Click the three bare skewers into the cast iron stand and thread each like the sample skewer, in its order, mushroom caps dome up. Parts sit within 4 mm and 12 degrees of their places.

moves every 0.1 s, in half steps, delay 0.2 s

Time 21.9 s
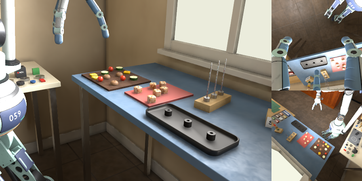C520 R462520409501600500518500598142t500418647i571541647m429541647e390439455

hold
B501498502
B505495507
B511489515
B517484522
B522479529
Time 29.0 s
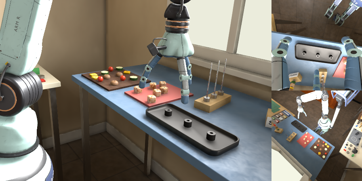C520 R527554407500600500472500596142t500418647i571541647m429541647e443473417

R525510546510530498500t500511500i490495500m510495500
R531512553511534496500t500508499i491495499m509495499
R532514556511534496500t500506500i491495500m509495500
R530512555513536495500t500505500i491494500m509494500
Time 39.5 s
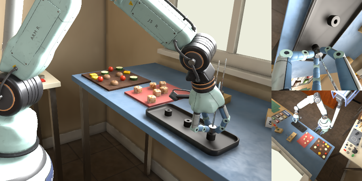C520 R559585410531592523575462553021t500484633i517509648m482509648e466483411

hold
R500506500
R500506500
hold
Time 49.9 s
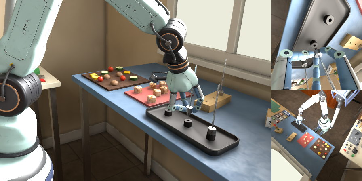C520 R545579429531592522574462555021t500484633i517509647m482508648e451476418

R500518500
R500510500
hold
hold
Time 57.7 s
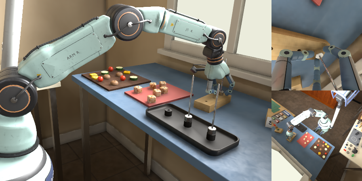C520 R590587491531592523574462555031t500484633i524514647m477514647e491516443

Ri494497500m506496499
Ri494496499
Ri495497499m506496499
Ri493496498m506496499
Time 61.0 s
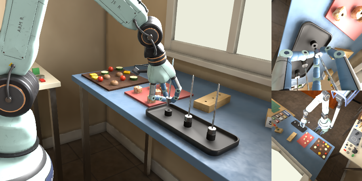C520 R531578448531592523575462554020t500484633i518508648m483508648e441473419

R504512502
R505524502
R504526502
R502518501
R500508500
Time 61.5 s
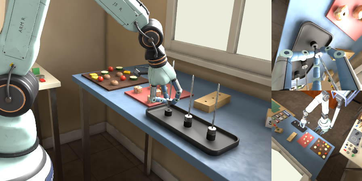C520 R532582448530593523575462554020t500484633i518508648m483508648e444473420

hold
hold
hold
hold
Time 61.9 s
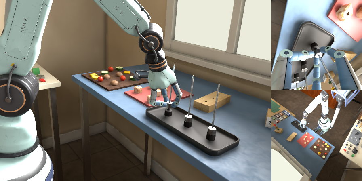C520 R532583448531592523575462554020t500484633i518508648m484508648e444474420

R500506500
R500512500
R500512500
R500512500
R500512500
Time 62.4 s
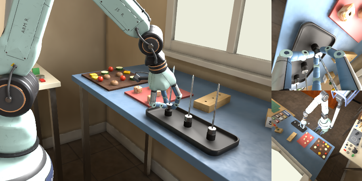C520 R532585448531593523575462554020t500484633i518508648m484508648e445474420

R500510500
R500508500
hold
hold
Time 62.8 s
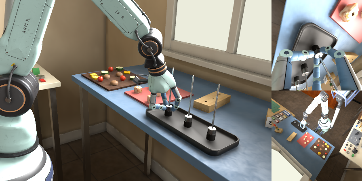C520 R532587449531592523575462554020t500484633i518508647m484509647e446474421

R500500500
R500496500
R500494500
R500492500
R502492501
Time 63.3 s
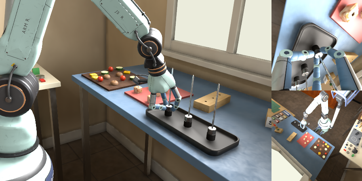C520 R532587449531592523575462554020t500484633i518509648m484509648e446474420

hold
hold
hold
hold
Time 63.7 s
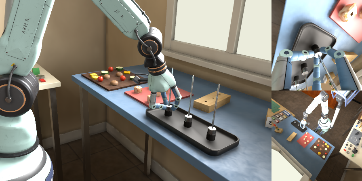C520 R532586449531592523575461553020t500484633i518508648m484509648e446474420

Ri504503499m496503499
hold
Ri504502499m496502499
Ri505503500m495503500
Ri506504500m494503500
Ri505504500m494504500
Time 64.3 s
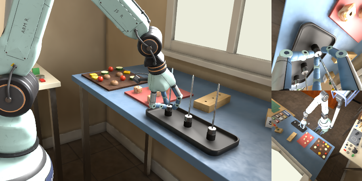C520 R532586449531592523575461553025t500484633i521511647m481511647e445474420

Ri506504500m494504500
Ri506504500m494504500
Ri506504500m494504500
Rm495503500
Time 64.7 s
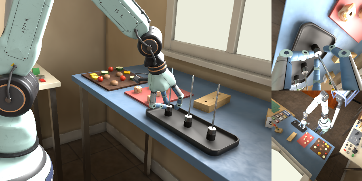C520 R532586449531592523575461553035t500484633i527515647m474515647e445474420

hold
hold
R475490482
R449478473
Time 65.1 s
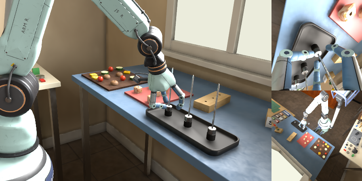C520 R532586449531592523575461553044t500484633i533518647m468519647e445474420

R428476501497496501500
R422482542497492501500
R429490571499490502500
R438494586499490502500
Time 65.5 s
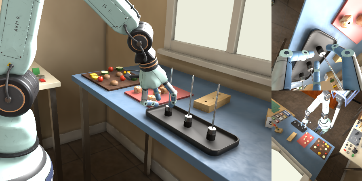C520 R522582446531592523574461555045t500484633i533519647m468519647e435471418

R451496596499490502500
R463494604502488501500
R473494610502488501500
R481494612502490501500
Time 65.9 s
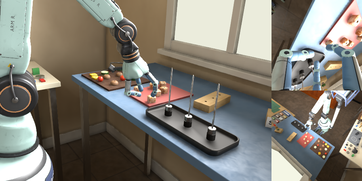C520 R508580464530593524570462560045t500484633i533519647m468519647e429470415

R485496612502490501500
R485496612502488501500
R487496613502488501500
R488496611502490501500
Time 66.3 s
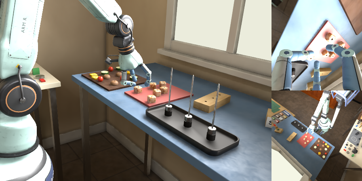C520 R504578488528593526566462565045t500484633i533519647m468519647e436472420

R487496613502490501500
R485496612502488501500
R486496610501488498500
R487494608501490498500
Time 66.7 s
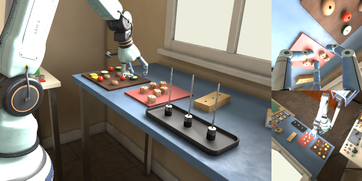C520 R500577516525593528560462571045t500484633i533519647m468519647e445477435

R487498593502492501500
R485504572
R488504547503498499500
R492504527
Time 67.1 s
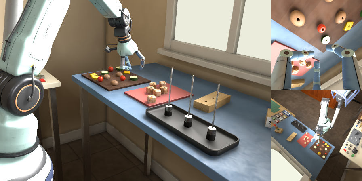C520 R497576537523593530555463575045t500484633i533519647m468519647e449482448

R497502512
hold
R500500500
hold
